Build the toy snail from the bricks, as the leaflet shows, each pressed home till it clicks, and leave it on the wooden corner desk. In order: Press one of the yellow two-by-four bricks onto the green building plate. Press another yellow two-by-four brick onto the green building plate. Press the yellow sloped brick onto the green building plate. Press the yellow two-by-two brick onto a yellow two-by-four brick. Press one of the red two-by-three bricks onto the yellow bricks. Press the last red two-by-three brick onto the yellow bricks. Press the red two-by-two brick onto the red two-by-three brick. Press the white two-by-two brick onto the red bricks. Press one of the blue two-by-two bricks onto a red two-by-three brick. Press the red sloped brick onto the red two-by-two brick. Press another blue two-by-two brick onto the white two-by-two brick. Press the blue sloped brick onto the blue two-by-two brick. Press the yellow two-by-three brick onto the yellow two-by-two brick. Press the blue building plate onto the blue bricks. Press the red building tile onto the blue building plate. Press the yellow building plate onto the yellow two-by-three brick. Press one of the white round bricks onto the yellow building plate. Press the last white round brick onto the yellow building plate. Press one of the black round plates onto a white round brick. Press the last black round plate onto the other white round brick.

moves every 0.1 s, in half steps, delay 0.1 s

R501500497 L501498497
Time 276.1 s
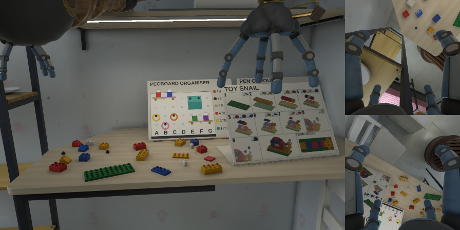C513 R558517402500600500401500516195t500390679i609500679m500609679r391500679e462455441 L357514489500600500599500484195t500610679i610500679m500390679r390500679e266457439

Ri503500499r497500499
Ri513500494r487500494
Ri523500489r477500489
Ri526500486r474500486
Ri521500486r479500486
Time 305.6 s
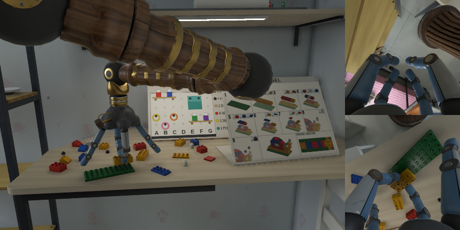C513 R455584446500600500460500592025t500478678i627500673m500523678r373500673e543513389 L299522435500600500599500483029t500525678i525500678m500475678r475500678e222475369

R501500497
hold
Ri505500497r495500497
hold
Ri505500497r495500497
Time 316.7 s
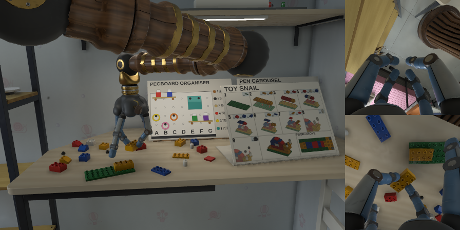C513 R460576461500600501411500545025t500478678i626500673m500522678r376500673e542501396 L299522435500600500599500483029t500525678i525500678m500475678r475500678e222475369

R440500427498558501500i496500502r504500502e485530510
R441506429498558501500i497500502r504500502
R444514434498556501500i500500499
R455526447498544501500i499500500
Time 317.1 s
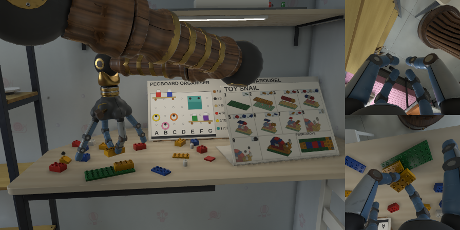C513 R447576445500600500439500580025t500478678i623500674m500522678r382500676e539508397 L299522435500600500599500483029t500525678i525500678m500475678r475500678e222475369

R470534464498530501500
R487532480500514500500i495500502
R498524492
R503514496i495500502
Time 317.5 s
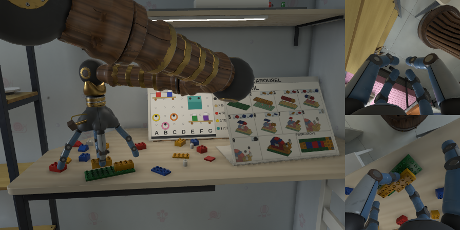C513 R439582437500600500461500592025t500478678i622500674m500522678r384500677e535516398 L299522435500600500599500483029t500525678i525500678m500475678r475500678e222475369

R502504499499500503500
hold
R501498497500500500500
hold
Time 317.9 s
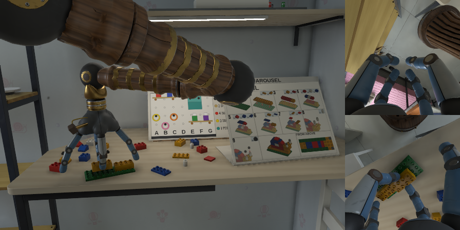C513 R439585437500600500461500592025t500478678i617500676m500522678r384500677e536518397 L299522435500600500599500483029t500525678i525500678m500475678r475500678e222475369

hold
R508502498
R513506498
R511506499
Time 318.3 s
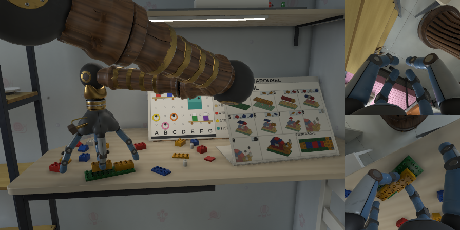C513 R440585437500600500461500592025t500478678i617500676m500522678r384500677e536518397 L299522435500600500599500483029t500525678i525500678m500475678r475500678e222475369

hold
R501500497
R501500497
hold
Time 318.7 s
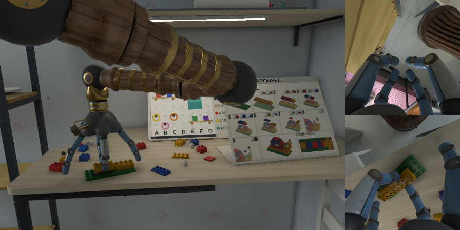C513 R441586437500600500461500592025t500478678i617500676m500522678r384500677e536518396 L299522435500600500599500483029t500525678i525500678m500475678r475500678e222475369

hold
R504502498
R507504501e504496498
R504508500e504498498
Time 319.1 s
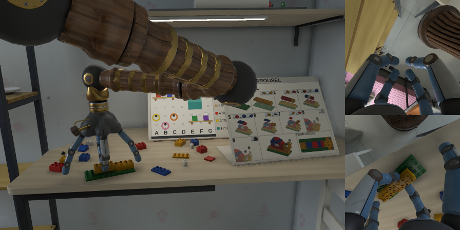C513 R441586437500600500461500592025t500478678i617500676m500522678r384500677e536518396 L299522435500600500599500483029t500525678i525500678m500475678r475500678e222475369

R502510499e500502500
hold
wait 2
Rt500511494m500484491
R501502497t500501500m500499500
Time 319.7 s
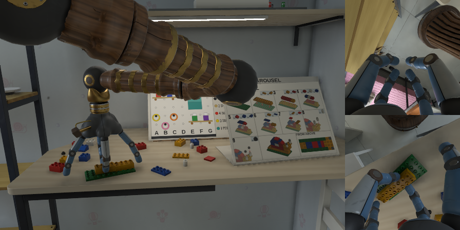C513 R441587437500600500461500592025t500478678i617500676m500522678r384500677e537518396 L299522435500600500599500483029t500525678i525500678m500475678r475500678e222475369

Rt500499500m500501500
R501500497t500498500m500501500
Rt500498499m500501499
R501496497t500498499m500502499
R501484497t500494500i512500494m500506500r487500493
R502474499t500495501i517500491r483500491
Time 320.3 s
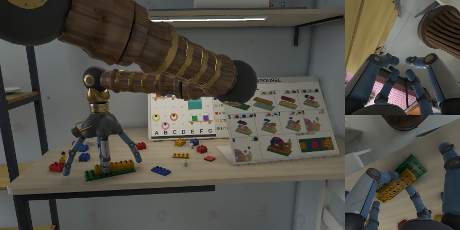C513 R441587437500600500461500592031t500474678i617500676m500525678r384500677e537518396 L299522435500600500599500483029t500525678i525500678m500475678r475500678e222475369

R502472499i517500490r480500487
R501476497i516500489r484500489
R501486497i513500490r487500490
hold
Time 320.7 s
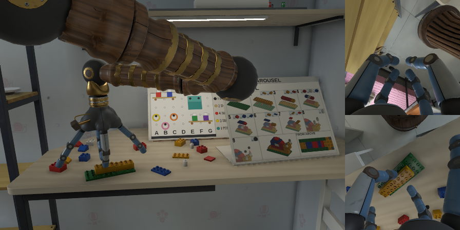C513 R441582437500600500461500592041t500469679i636500665m500531678r363500665e537515397 L299522435500600500599500483029t500525678i525500678m500475678r475500678e222475369

R501498497i504500496r496500496
hold
Rt500503500i502500498m500498500r498500498
Rt500508500m500492500
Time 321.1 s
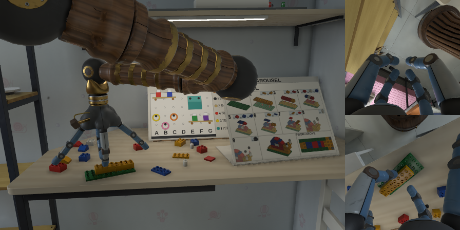C513 R441581437500600500461500592041t500469679i642500661m500531678r356500659e537515397 L299522435500600500599500483029t500525678i525500678m500475678r475500678e222475369

R501498497t500512500m500489500
Rt500512500m500488500
R501500497m500491500
R501502497t500506497i502500498m500491496r502500502
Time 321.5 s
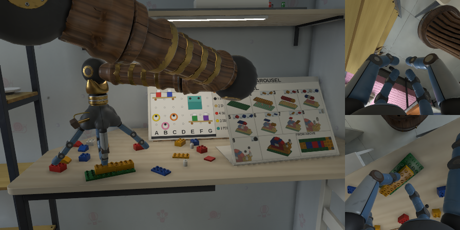C513 R441581437500600500461500592020t500481679i643500661m500521679r354500657e537515397 L299522435500600500599500483029t500525678i525500678m500475678r475500678e222475369

R501504497t500502500i503500497m500498500r500500501
R502504499t500502499m500497498
R502506499t500508496i501500499m500488494r505500504
R501514497t500501501i504500496m500498501r500500499
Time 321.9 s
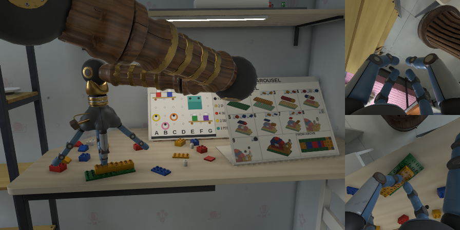C513 R441582437500600500461500592009t500486678i642500661m500515678r354500658e537515397 L299522435500600500599500483029t500525678i525500678m500475678r475500678e222475369

R503524496t500503499i503500497m500496498r499500499
R503524496t500496503i505500495m500505504r494500494
R501528497t500499501i504500496m500501501r495500496
R502526499t500500501i501500499m500496499r499500499
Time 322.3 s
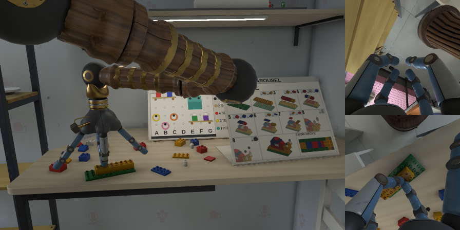C513 R441584437500600500461500592000t500493675i640500663m500509675r359500662e537517396 L299522435500600500599500483029t500525678i525500678m500475678r475500678e222475369

Rt500502500i497500503m500493497r504500503
Ri494500504r508500506
Ri494500504r507500505
R501522502t500500501i495500503m500495497r503500502
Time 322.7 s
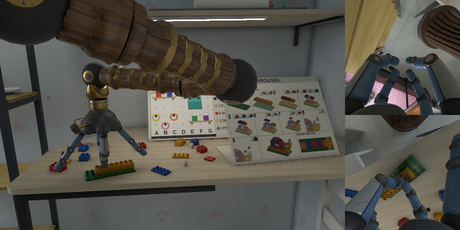C513 R441585437500600499461501592000t500494674i636500666m500508675r366500667e537517396 L299522435500600500599500483029t500525678i525500678m500475678r475500678e222475369

R501508502t500497501i502500499m500498499r496500497
R501494502t500492503i509500493m500505502r485500489e500492504
R500492500t500490504i512500490m500509504r486500489
R500490496t500492503i509500492r490500492
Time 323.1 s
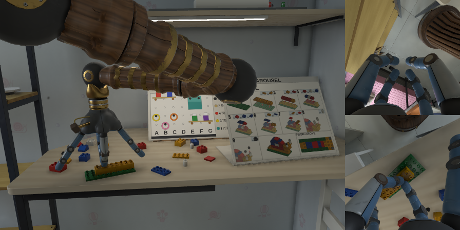C513 R441584437500600499461501592000t500490676i637500665m500509675r368500669e537516397 L299522435500600500599500483029t500525678i525500678m500475678r475500678e222475369

R499478494t500495502i510500491m500506502
R495468498502504499500r495500496
R470472507500516500500i505500496
R442482514500528500500i504500496r495500496
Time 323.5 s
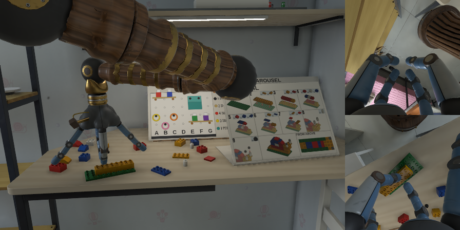C513 R440580437500600500462500592015t500482679i643500660m500517679r362500664e536515398 L299521435500600500599500483029t500525678i525500678m500475678r475500678e222475369

R422490520500534500500i502500498r495500495e434512565
R413494522500538500500r496500496e426512567
R413496522501540502500r496500496
R415500523503540501500r497500497
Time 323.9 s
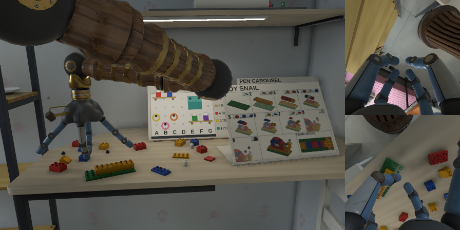C513 R424577442500600499487501599016t500482679i646500657m500518679r358500661e523517412 L299522435500600500599500483029t500525678i525500678m500475678r475500678e222475369

R417502522503538501500e421510552
R419502517501538502500e429478554
R430502513501532502500r497500497e440474544
R445504510501524502500r497500497e449494528
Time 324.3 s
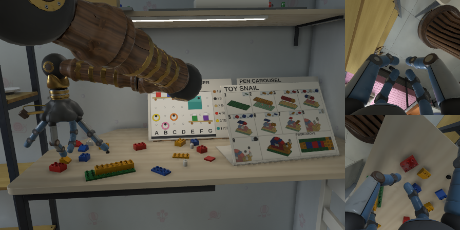C513 R407577447501600499514500599016t500482679i646500657m500518679r359500662e505518424 L299522435500600500599500483029t500525678i525500678m500475678r475500678e222474369

R466508504501516502500r497500497
R484510499503510501500r497500497
R496506500r497500497
R499500498501500502500r496500496
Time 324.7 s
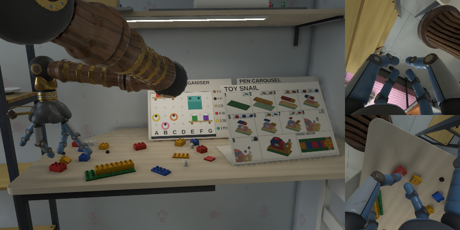C513 R396579449501600500532500595016t500482679i646500657m500518679r362500664e497518428 L299522435500600500599500483029t500525678i525500678m500475678r475500678e222474369

hold
Rr494500495
R503502496
R505516488
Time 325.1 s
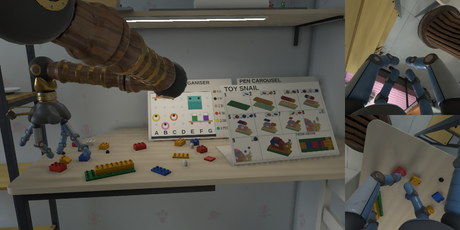C513 R395579449500600500532500595016t500482679i646500657m500518679r363500665e497518428 L299522435500600500599500483029t500525678i525500678m500475678r475500678e222474369

R507530483r495500496
R504528487r495500496
R504520494r495500496
R504512498r496500496
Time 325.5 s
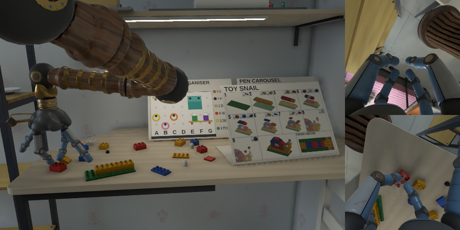C513 R396585447500600500532500595016t500482679i646500657m500518679r358500661e498521426 L299522435500600500599500483029t500525678i525500678m500475678r475500678e222474369

R504506498r497500497
R503502496
hold
R504500494
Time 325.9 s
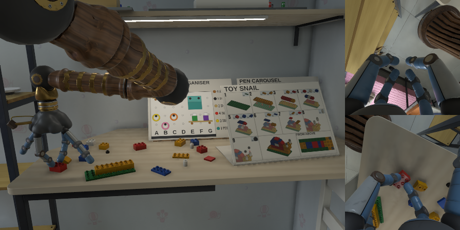C513 R396586447500600500532500595016t500482679i646500657m500518679r354500658e498522426 L299522435500600500599500483029t500525678i525500678m500475678r475500678e222474369

R503498489
R503498485
R504498482
R503500485e503496501
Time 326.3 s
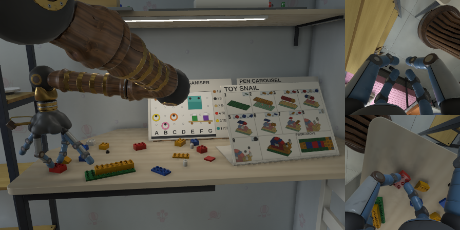C513 R397586445500600500532500595016t500482679i646500657m500518679r354500658e499523425 L299522435500600500599500483029t500525678i525500678m500475678r475500678e222474369

R503500487
hold
hold
hold
R501498497t500494500m500506500
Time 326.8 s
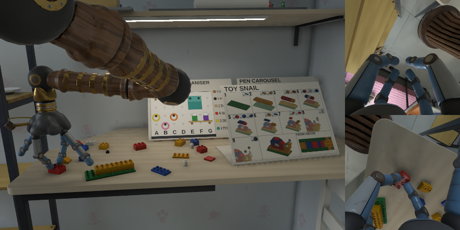C513 R397587443500600500532500595016t500482679i646500657m500518679r354500658e499522425 L299522435500600500599500483029t500525678i525500678m500475678r475500678e222474369

R501496497
R501494497
R503492496
R503486496
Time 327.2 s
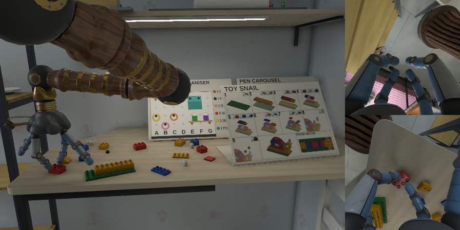C513 R397586443500600500532500595027t500476679i646500657m500523679r354500658e499522425 L299522435500600500599500483029t500525678i525500678m500475678r475500678e222474369

R502480499
R502472499
R501468497
R501480497
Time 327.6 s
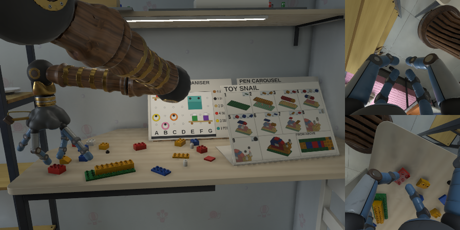C513 R397581443500600500532500595028t500476679i646500657m500524679r354500658e499521426 L299522435500600500599500483029t500525678i525500678m500475678r475500678e222474369

R502494499
hold
hold
R503492505500496500500t500497500m500503500
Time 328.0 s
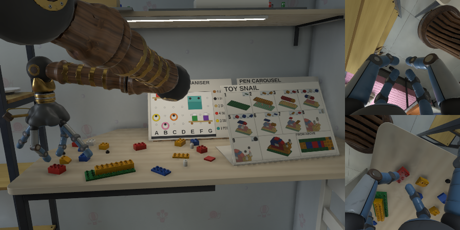C513 R397579443500600500532500595028t500476679i646500657m500524679r354500658e499520426 L299522435500600500599500483029t500525678i525500678m500475678r475500678e222474369

R502486517500490500500t500491500m500509500
R500486536500484500500t500491500m500509500
R499492550500478500500e489476514
R498498562500472500500e488474515
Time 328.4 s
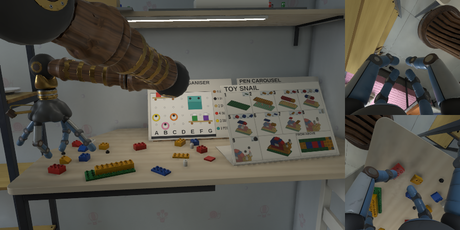C513 R397577449500600500523500597044t500468679i646500657m500531679r354500658e498517428 L299522435500600500599500483029t500525678i525500678m500475678r475500678e222474369

R497506564501470502500e485480514
R501514554501476502500
R503520537503484501500
R502520517503492501500
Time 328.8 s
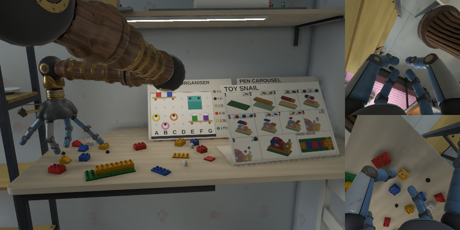C513 R396579461500600499504501600047t500467679i646500657m500533679r354500658e496513431 L299522435500600500599500483029t500525678i525500678m500475678r475500678e222475369

R502516504
hold
R501500497
hold
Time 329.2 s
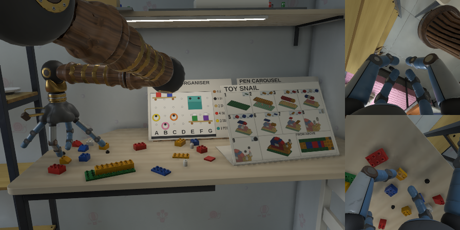C513 R396582464500600500501500600047t500467679i646500657m500533679r354500658e495514430 L299522435500600500599500483029t500525678i525500678m500475678r475500678e222475369

hold
R504516491
R506532486500498500500
R503530489
R502518495
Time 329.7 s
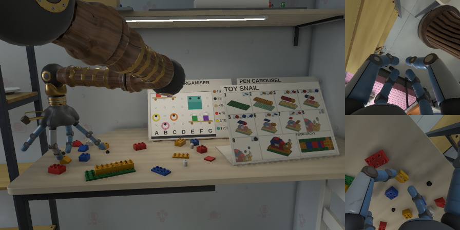C513 R397586463500600500500500600047t500467679i646500657m500533679r354500658e496517429 L299522435500600500599500483029t500525678i525500678m500475678r475500678e222475369

R501508497e496498502
hold
hold
hold
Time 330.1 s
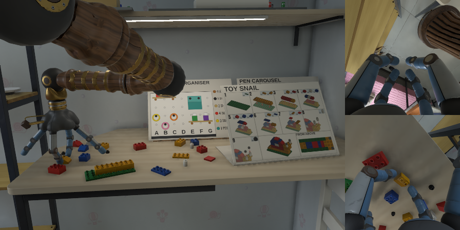C513 R397589462500600500500500600047t500467679i646500657m500533679r354500658e496517429 L299522435500600500599500483029t500525678i525500678m500475678r475500678e222474369

Rt500505500m500495500
R502500499t500511500m500489500
R502502499t500512500m500488500
R501502497t500511500m500488500
Rt500506497i498500502m500491495r502500502
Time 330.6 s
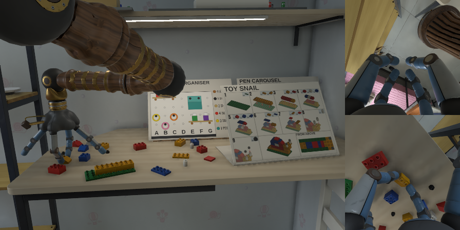C513 R397589462500600500500500600029t500476679i646500657m500525679r354500658e496517429 L299522435500600500599500483029t500525678i525500678m500475678r475500678e222475369

R501498497t500513491i493500506m500479486r507500506
R503492496t500519487i493500506m500471480
R503482496t500520488i492500506r508500506
R504472495500494500500t500520488i492500506m500471482r508500506
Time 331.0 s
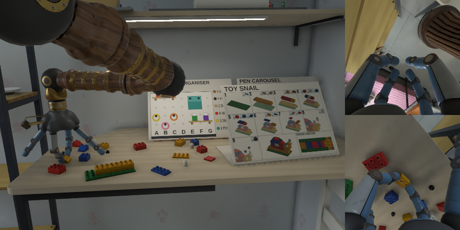C513 R397589462500600500500500600025t500478678i641500662m500523678r359500662e496517429 L299522435500600500599500483029t500525678i525500678m500475678r475500678e222475369

R508464494500482500500t500520487i492500506r508500506
R514466488500464500500i492500505m500471481r508500505
R520474483500446500500i492500505r508500505e519468502
R523484479500434500500t500520488i492500505r508500505e524466499
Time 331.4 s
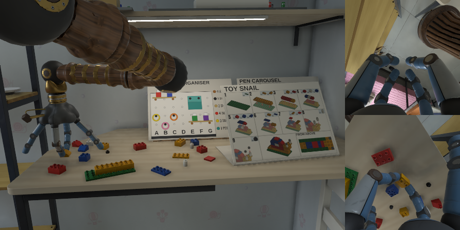C513 R398582461500600500484500599025t500478678i631500669m500523678r369500669e498513429 L299522435500600500599500483029t500525678i525500678m500475678r475500678e222475369

R522488477500430500500i492500505r508500505
R524492476500430500500i493500504r508500504
R524494476500430500500
R524494476499430498500e522474495
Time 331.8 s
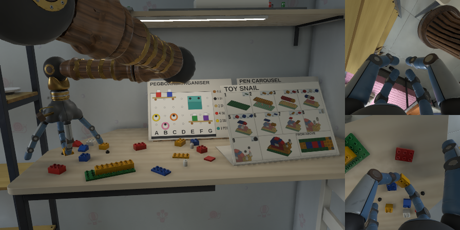C513 R403579456500600500436500577025t500478677i622500675m500523678r379500675e504507428 L299522435500600500599500483029t500525678i525500678m500475678r475500678e222475369

R526494476497430499500i498500501r504500501e520476494
R524494476498430501500e520480492
R524496476500430500500e520480492
R524498476500430500500e519478493
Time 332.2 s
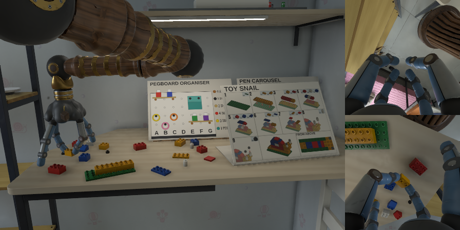C513 R408578452500600500405500532025t500478677i619500676m500523678r384500677e509502426 L299522435500600500599500483029t500525678i525500678m500475678r475500678e222475369

R524496476500430500500e520476492
R522496477500430500500
R524498476499430498500
R527498477497432499500
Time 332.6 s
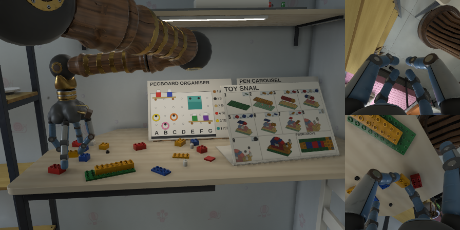C513 R412578447500600500401500484025t500478677i619500676m500523678r385500677e514497424 L299522435500600500599500483029t500525678i525500678m500475678r475500678e222475369

R524498476498430501500e521476489
R524500476500430500500
R524500476500430500500
R523500479500430500500
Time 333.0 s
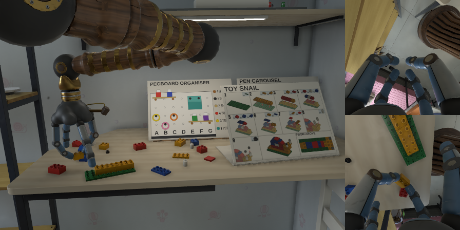C513 R418578443500600500424500435025t500478677i619500676m500523678r385500677e519492421 L299522435500600500599500483029t500525678i525500678m500475678r475500678e222475369

R525500478500430500500e520476487
R525500478500430500500
R524498476500430500500
R524500476498430501500
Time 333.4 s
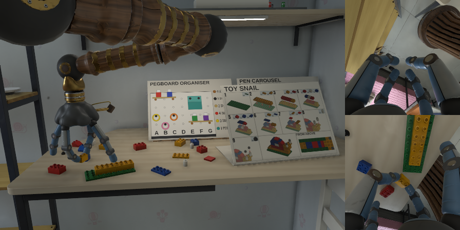C513 R423578438500600500477500403025t500478677i619500676m500523678r385500677e524488418 L299522435500600500599500483029t500525678i525500678m500475678r475500678e222475369

R524502476498432501500e520478485
R522506482500442500500
R515508486500456500500
R509514491500474500500
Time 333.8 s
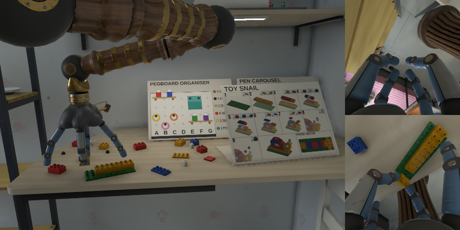C513 R428579433500600500527500404025t500478677i619500676m500523678r385500677e528483415 L299522435500600500599500483029t500525678i525500678m500475678r475500678e222475369

R504518495
hold
R501502497
hold
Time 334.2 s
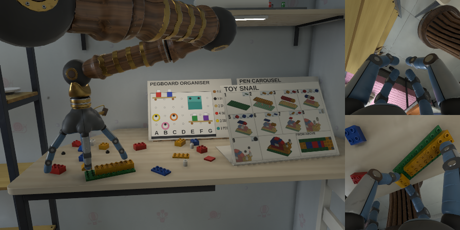C513 R429582432500600500539500408025t500478677i619500676m500523678r385500677e528485415 L299522435500600500599500483029t500525678i525500678m500475678r475500678e222475369

hold
R501500497500498500500i505500497r491500495
Rr489500494
Ri505500496r489500494
Ri505500496r490500494
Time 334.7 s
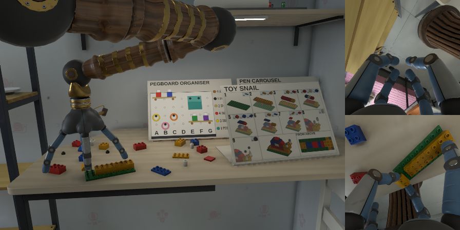C513 R429582432500600500539499408025t500478677i622500674m500523678r379500673e528485415 L299522435500600500599500483029t500525678i525500678m500475678r475500678e222475369

Ri505500496r491500494
Ri507500495r492500494
Ri508500494r492500494
Ri508500494r493500494
